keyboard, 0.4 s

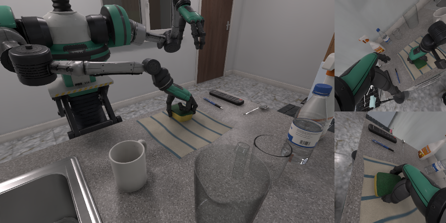R 43 354 623, 0 100 0, 99 0 14, 61, tips 16 8 125, 23 83 126, 6 86 126, -10 40 66, -22 39 60. L 82 117 751, 0 100 0, -58 0 82, 96, tips 15 12 123, 23 -106 124, 6 -106 125, -10 -40 67, -21 -39 60. Camera 1282, -1 49 87, 100 2 0

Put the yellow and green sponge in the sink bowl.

R> x18 thumb 0 6 -1 middle 0 -1 -1 ring 0 0 -3 little 0 0 -3
